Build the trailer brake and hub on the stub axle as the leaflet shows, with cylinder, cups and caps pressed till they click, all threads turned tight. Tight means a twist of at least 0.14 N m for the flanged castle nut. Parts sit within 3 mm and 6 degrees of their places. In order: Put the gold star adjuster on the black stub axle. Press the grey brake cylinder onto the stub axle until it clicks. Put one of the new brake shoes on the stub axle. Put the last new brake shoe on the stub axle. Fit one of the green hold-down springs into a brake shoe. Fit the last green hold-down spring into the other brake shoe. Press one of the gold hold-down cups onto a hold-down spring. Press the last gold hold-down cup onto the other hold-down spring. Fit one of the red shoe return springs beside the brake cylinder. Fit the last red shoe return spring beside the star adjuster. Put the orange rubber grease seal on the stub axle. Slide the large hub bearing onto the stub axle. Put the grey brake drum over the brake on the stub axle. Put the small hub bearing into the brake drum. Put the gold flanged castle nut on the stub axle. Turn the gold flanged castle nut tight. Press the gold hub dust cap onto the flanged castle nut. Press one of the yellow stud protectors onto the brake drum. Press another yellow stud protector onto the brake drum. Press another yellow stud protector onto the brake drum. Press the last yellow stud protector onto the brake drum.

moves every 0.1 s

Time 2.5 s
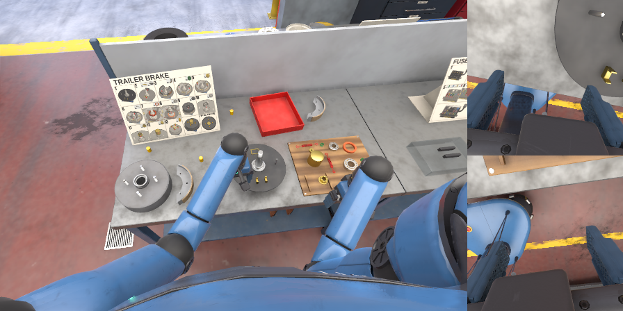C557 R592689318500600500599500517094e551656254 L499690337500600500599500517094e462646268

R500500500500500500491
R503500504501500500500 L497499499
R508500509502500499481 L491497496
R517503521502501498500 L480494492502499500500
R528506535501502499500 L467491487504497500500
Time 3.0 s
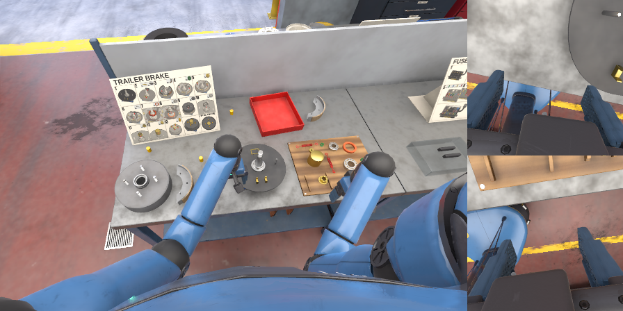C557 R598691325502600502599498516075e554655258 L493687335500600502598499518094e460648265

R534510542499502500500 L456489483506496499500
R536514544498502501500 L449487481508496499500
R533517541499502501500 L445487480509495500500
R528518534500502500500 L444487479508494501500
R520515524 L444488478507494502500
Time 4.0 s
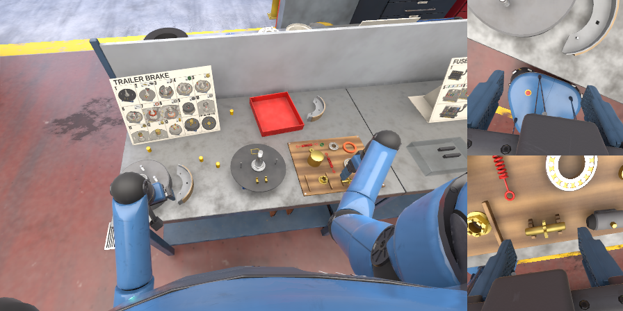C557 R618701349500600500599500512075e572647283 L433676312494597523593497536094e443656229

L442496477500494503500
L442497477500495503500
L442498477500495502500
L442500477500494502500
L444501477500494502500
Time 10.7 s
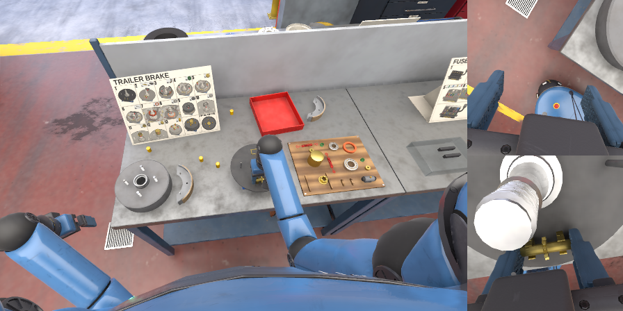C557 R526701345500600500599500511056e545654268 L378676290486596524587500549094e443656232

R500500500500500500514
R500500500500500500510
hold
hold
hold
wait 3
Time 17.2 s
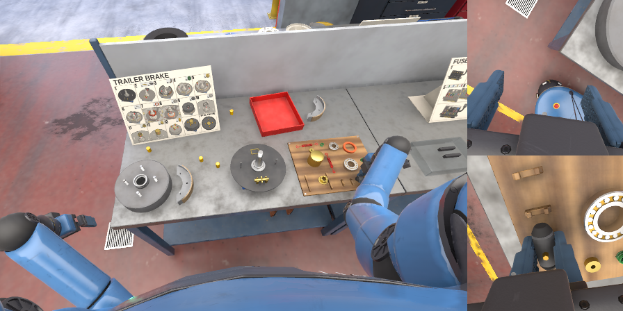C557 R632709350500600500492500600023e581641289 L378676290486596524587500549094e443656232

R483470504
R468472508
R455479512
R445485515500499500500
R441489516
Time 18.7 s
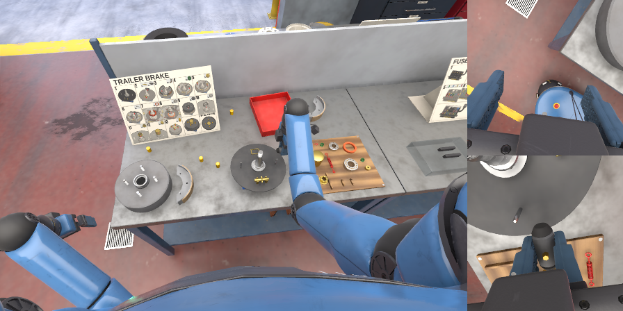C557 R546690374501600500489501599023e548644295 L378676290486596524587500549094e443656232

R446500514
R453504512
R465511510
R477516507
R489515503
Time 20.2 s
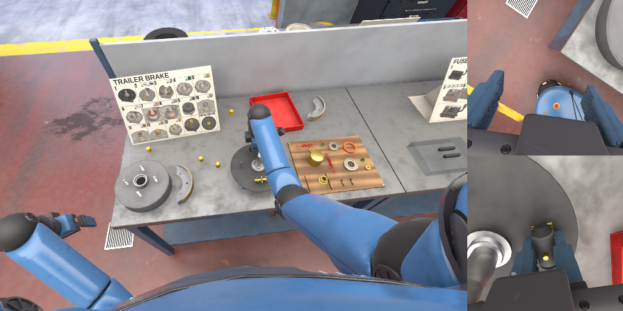C557 R522700380504600508489493599023e538642298 L378676290486596524587500549094e443656232

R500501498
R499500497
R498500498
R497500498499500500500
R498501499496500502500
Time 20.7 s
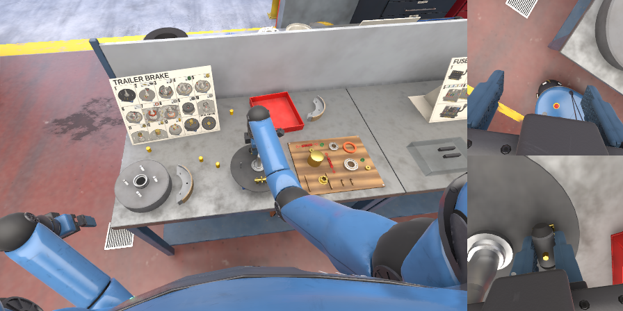C557 R522700380504600508489492599023e538642297 L378676290486596524587500549094e443656232

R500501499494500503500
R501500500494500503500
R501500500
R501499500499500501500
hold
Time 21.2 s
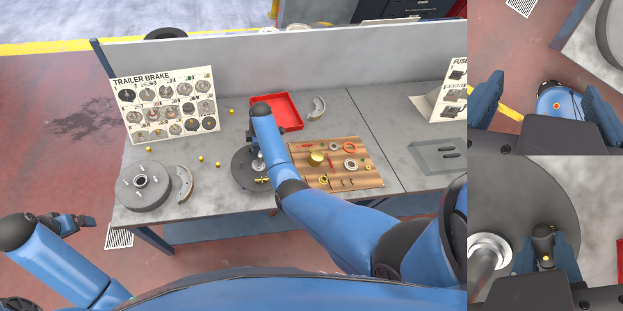C557 R522701380500600501489499599023e539639301 L378676290486596524587500549094e443656232

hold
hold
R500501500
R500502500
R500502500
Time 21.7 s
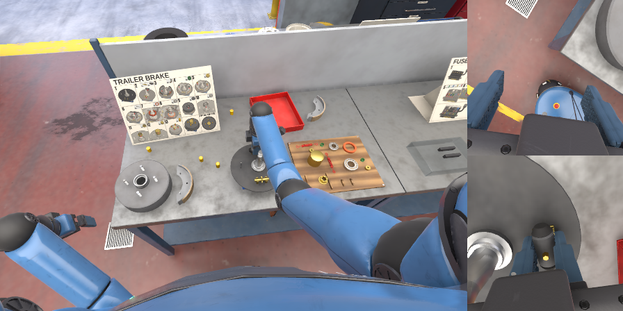C557 R522701380500600501489499599023e539639302 L378676290486596524587500549094e443656232

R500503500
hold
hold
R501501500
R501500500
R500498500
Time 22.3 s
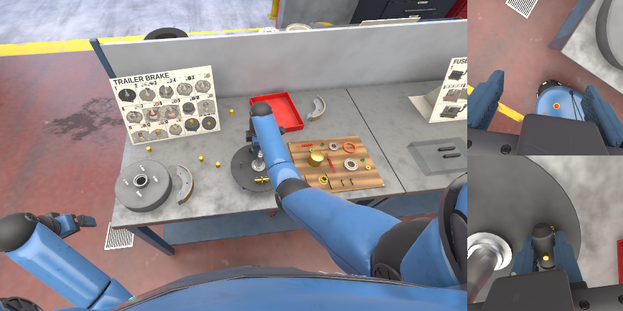C557 R522701380500600500489500599023e539639302 L378676290486596524587500549094e443656232

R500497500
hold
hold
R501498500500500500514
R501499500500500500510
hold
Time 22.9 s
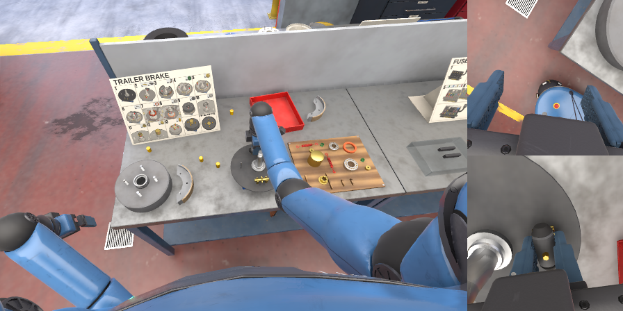C557 R522701380500600500489500599028e539639302 L378676290486596524587500549094e443656232

hold
hold
hold
hold
hold
R499494499
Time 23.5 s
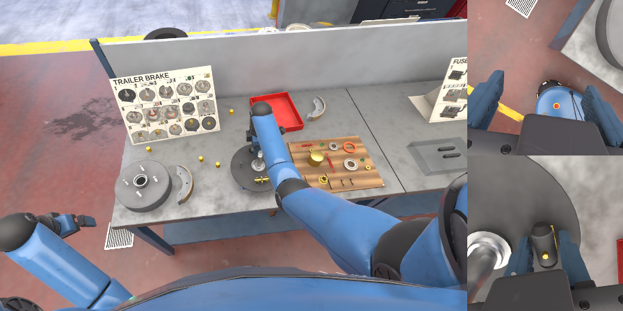C557 R522701380500600500489500599033e539639302 L378676290486596524587500549094e443656232

R500487499
R500480500
R500476500
R500479500
R500486500
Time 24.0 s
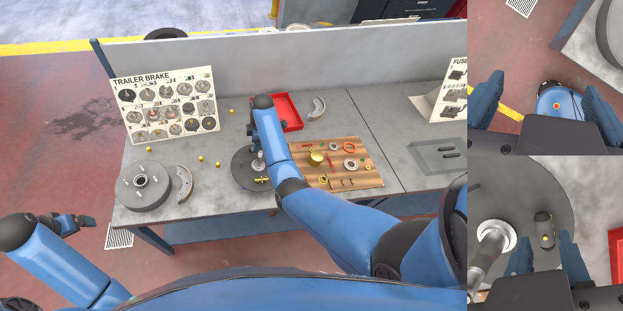C557 R522691380500600500489500599033e538639302 L378676290486596524587500549094e443656233

hold
R500498500
hold
hold
B500499501
B501495508
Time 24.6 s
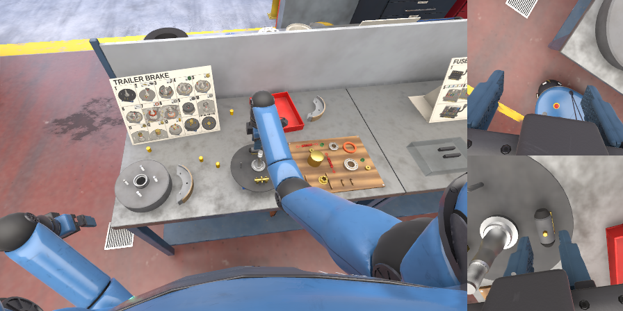C557 R522689380500600500489500599033e539639302 L378676290486596524587500549094e443656232

B503486521
B506475537
B508466549
B510460559
B512455566
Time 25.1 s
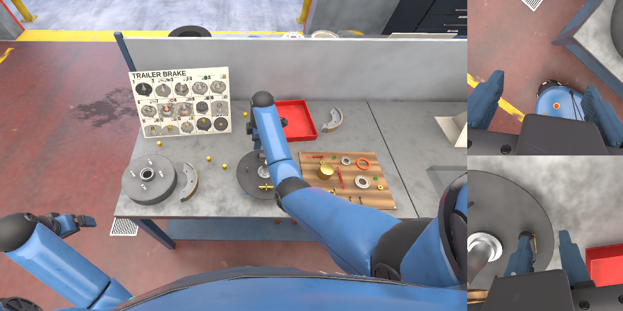C557 R522689380500600500489500599033e539639303 L379676290486596524587500549094e443656233

B513453569
B513454569
B512458565
B510463557
B508470546
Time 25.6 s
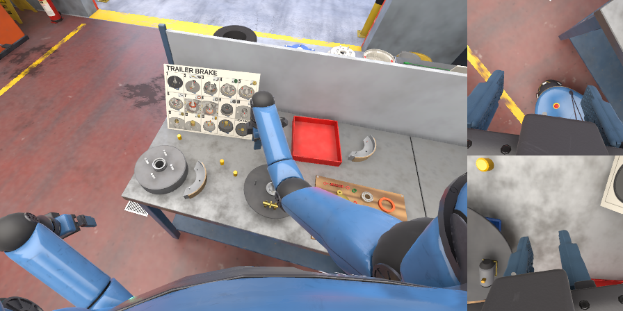C557 R522689380500600500489500599033e538639302 L378676290486596524587500549094e443656232

B505478533
B502488518
hold
hold
hold
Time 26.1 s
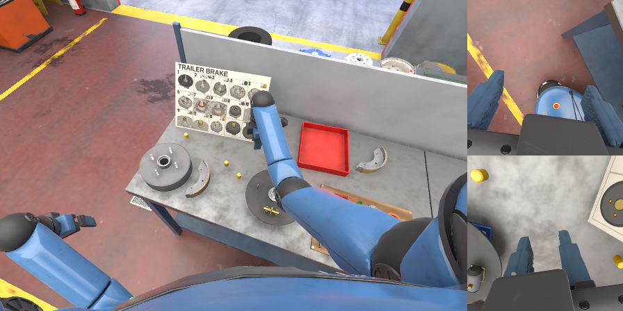C557 R522689380500600500489500599033e538639302 L378676290486596524587500549094e443656232

hold
hold
hold
R507500499500502500504
R513499498500505501510
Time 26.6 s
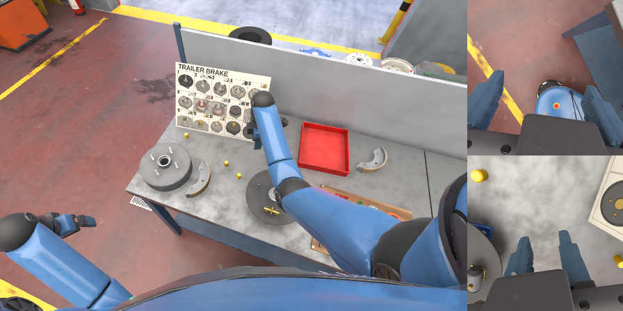C557 R523689380500600500490500600033e538639302 L378676290486596524587500549094e443656232

R526498496500512502500
R540497495500521503512
R552497494501530505500
R558498494502536506506
R560499494502539506500
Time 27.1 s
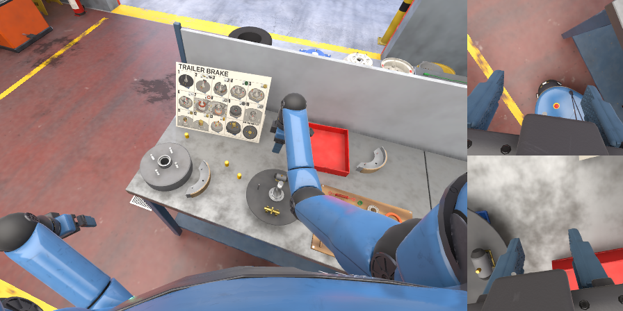C557 R546688378493600504535499594055e550643297 L378676290486596524587500549094e443656232

R559499495503539505506
R558500495504539504500
R558502495504539504505
R560503495505539503500
R561504495506538502500
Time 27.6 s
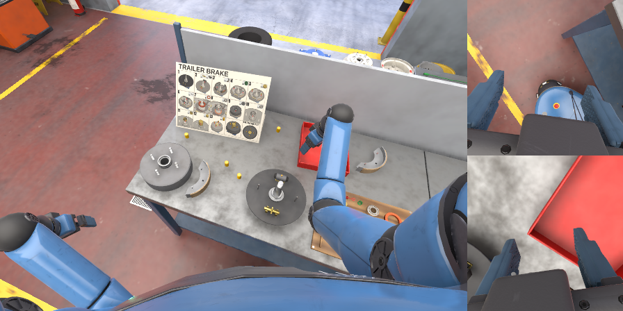C557 R579689375492598518590500544066e561646289 L378676290486596524587500549094e443656233

R562505495506538501500
R562507495506539501500
R561509495506539500500
R561510494506538498500
R562510494506538497500
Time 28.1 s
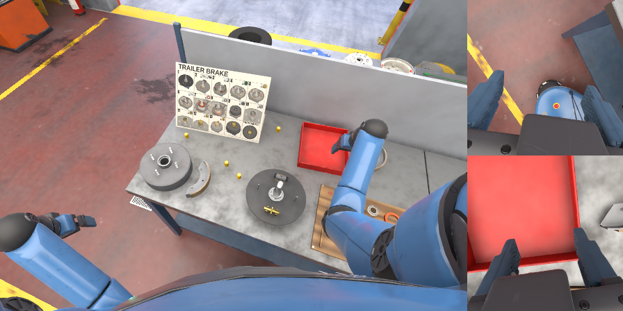C557 R613693372508595530596500472066e569646285 L378676290486596524587500549094e443656233

R562511493506538496500
R560511493505534496500
R556511493503529496500
R547509495502520497500
R537508496501511498500
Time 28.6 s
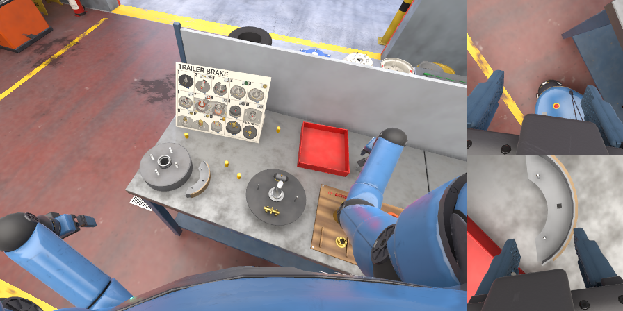C557 R645699368530592526564500423066e579642289 L378676290486596524587500549094e443656232

R524505497501505498500
R512502499
R504501500
R501500500
hold
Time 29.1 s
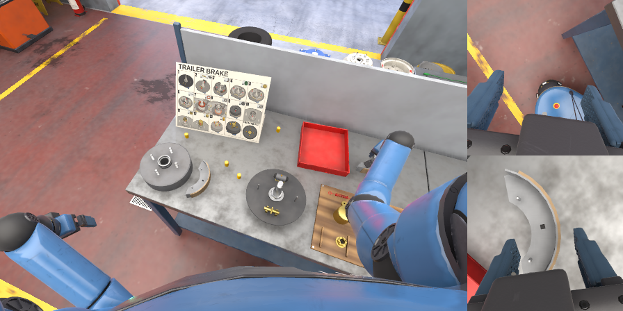C557 R652701367533591525560500420066e582639291 L378676290486596524587500549094e443656233

hold
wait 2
R499500500
hold
R499499501
hold
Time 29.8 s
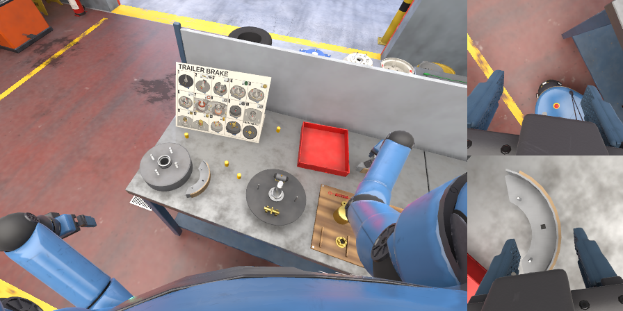C557 R652701367533591525560500420066e582639291 L378676290486596524587500549094e443656233

hold
hold
R503509501
R506519504499500501500
R509526507
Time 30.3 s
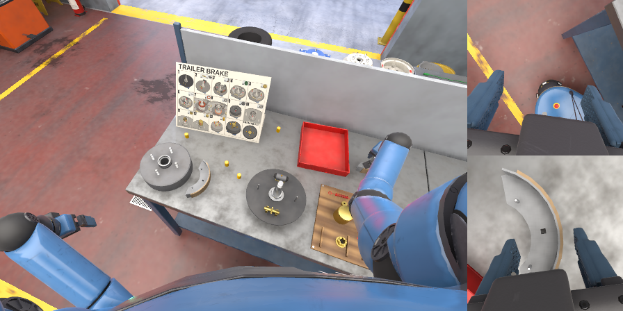C557 R654706369532592524560500420066e584637293 L378676290486596524587500549094e443656233

R511529508
R508522505
R504512503
hold
hold
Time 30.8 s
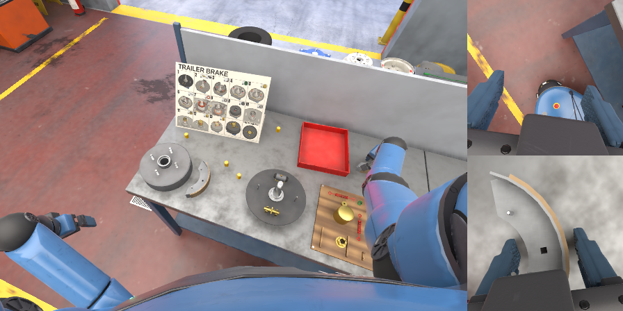C557 R657715371532592524560500420066e591628301 L378676290486596524587500549094e443656232

hold
R500500500500500500464
hold
hold
hold
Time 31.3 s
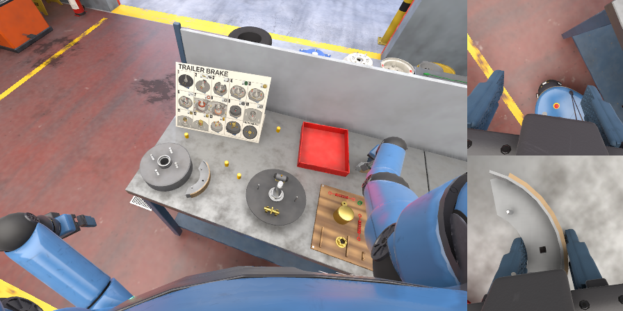C557 R657715371532592524560500420047e591628301 L378676290486596524587500549094e443656232

hold
R500500499
hold
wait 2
R499495499
R496489498
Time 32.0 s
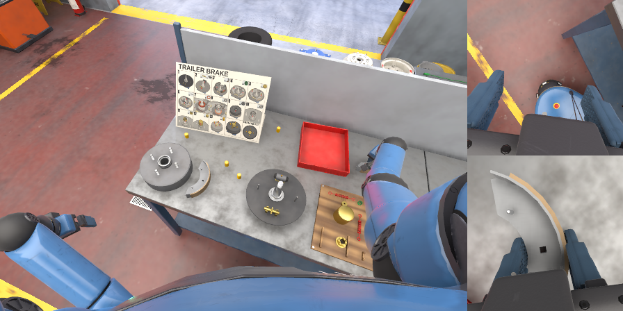C557 R657715371532592524560500420046e590629300 L378676290486596524587500549094e443656232

R489482495501499500500
R480477491501498500500
R471475486500496499500
R463476483500494499500
R456479480500492500500
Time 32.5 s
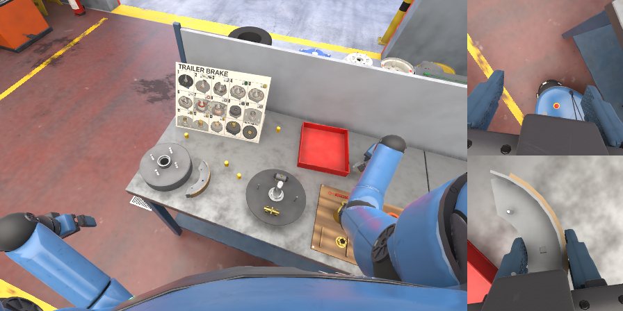C557 R644703364531591526565500424046e576644286 L378676290486596524587500549094e443656232

R451482478500491500500
R447484476500490500500
R445486474500490501500
R444486474500489501500
R444487474500489500500
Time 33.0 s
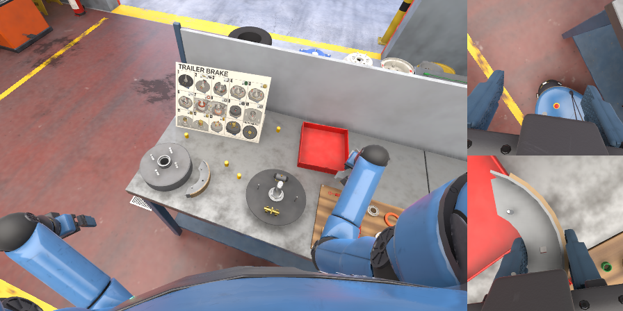C557 R614694351525591532578500438046e558654265 L378676290486596524587500549094e443656232

R444488474500490500500
R444489474500490500500
R444490475500489500500
R444492474500489501500
R444494474500490501500
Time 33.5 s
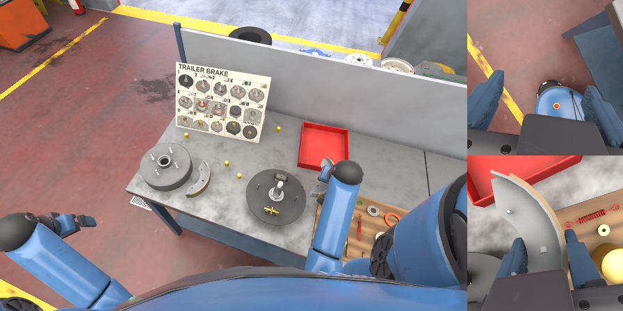C557 R583688336519591536589500454046e546655242 L378676290486596524587500549094e443656232

R446495475500491500500
R451497477500492500500
R460500481500494501500
R471502487
R483504493
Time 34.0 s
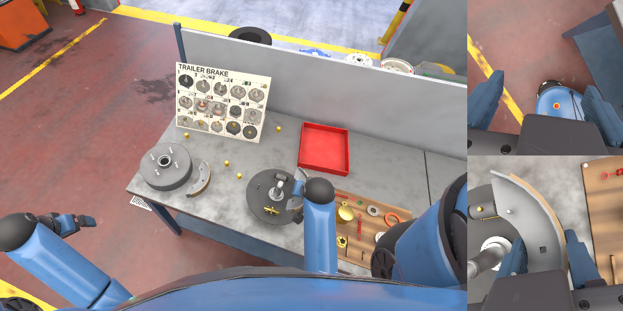C557 R560687325514591538594500465046e548652225 L378676290486596524587500549094e443656233

R492504498
R497502500500499500500
hold
hold
R500501500
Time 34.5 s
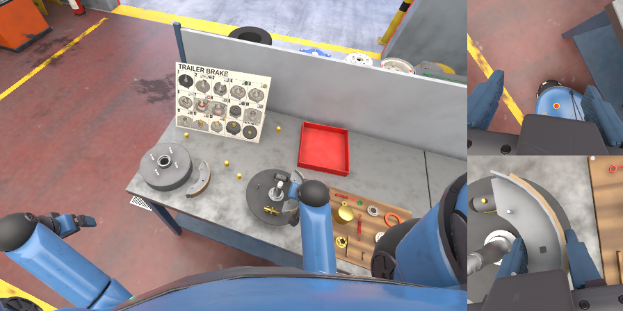C557 R557689324514591538594500466046e549652224 L378676290486596524587500549094e443656232

R500504501500499500500
R500510501
R500515500
R500515500
R500514499
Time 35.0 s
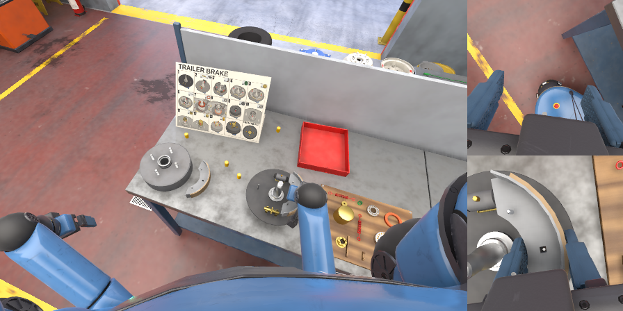C557 R557695325513591538594500467046e549651223 L378676290486596524587500549094e443656232

R500514499
R500515500
R500510500
R500505500
R500502500
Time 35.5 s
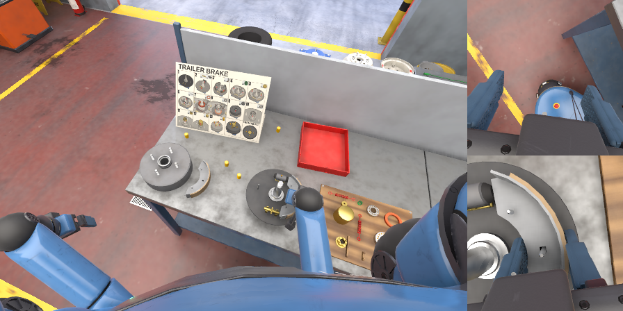C557 R557701325513591538594500467046e549651222 L378676290486596524587500549094e443656232

hold
hold
hold
R500500500500500500515
R500500500500500500509
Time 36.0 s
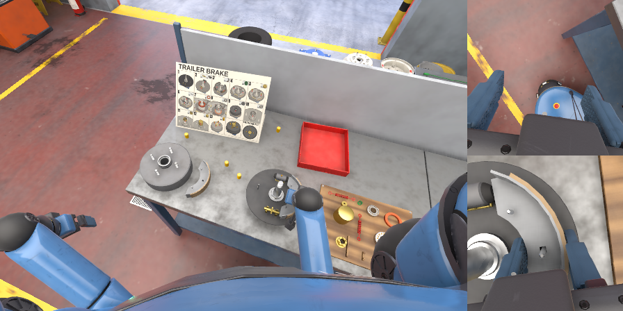C557 R558701325514591538594500467046e549651223 L378676290486596524587500549094e443656233

hold
hold
hold
hold
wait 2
R500495500
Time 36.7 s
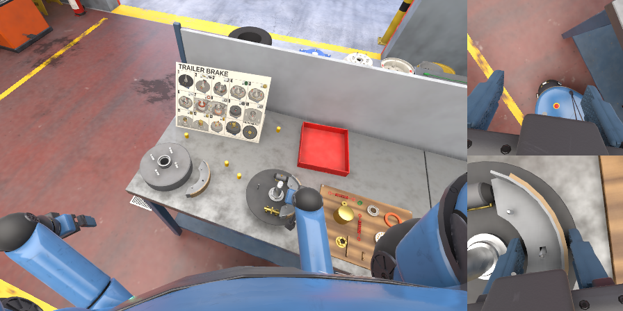C557 R558701325514591538594500467055e549651223 L378676290486596524587500549094e443656232

R500491500
R500490500
R500491500
hold
hold
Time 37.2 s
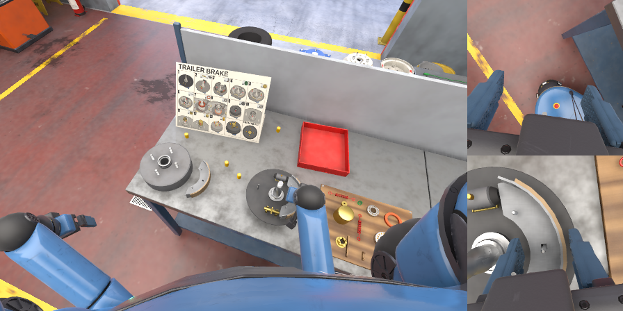C557 R558697325514591538594500467055e549651223 L378676290486596524587500549094e443656233

hold
R500497500 L500497500
R500490500e500491500 L500491500e500491500
R500484500e500483500 L500484500e501483499
R500482500e500480500 L500482500e501480499
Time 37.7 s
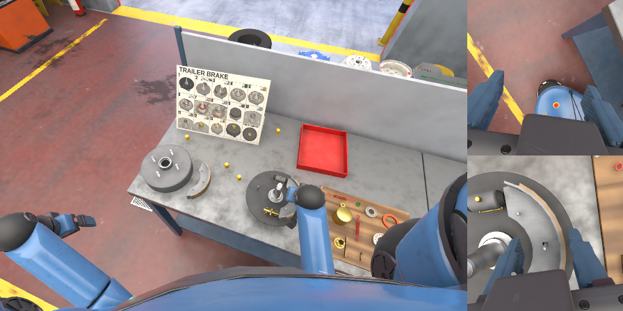C557 R558697325514591538594500467055e549652223 L378675290486596524587500549094e443657233

R500486499e500485500 L500486499e501485499
R500493499e500492500 L500493500e500492500
hold
hold
L500499500
hold
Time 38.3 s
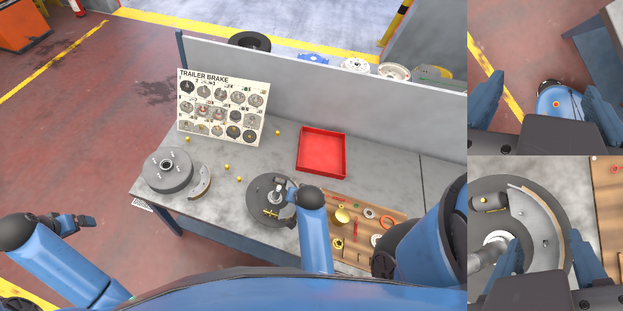C557 R558697325514591538594500467055e549651223 L378676290486596524587500549094e443656232

R500498500
R500493500
R498485501500500500504
R494469502
R490455503499500500500
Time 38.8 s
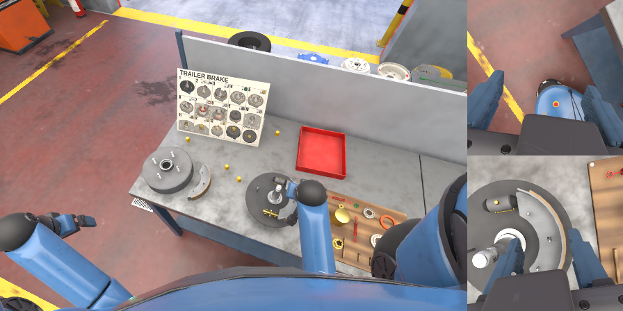C557 R556687325514591538594500467059e550652225 L378676290486596524587500549094e443656233

R482452506498500501500
R472456508497500501500
R459470512496500502500
R449486515495500504505
R443502517494500504500
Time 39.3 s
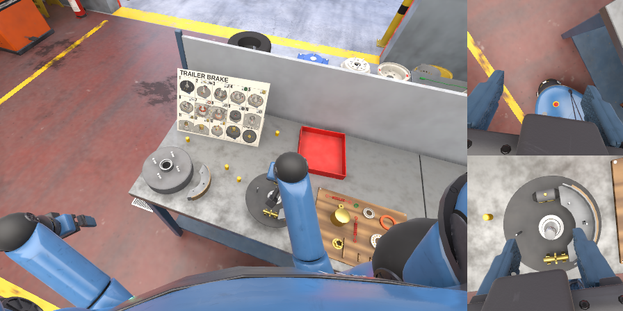C557 R535671331510594532594501466064e551655244 L378676290486596524587500549094e443656233

R441513517494500504500
R443522515492500504500
R445528513490500503500
R445531513489499502500
R445533514490499503505
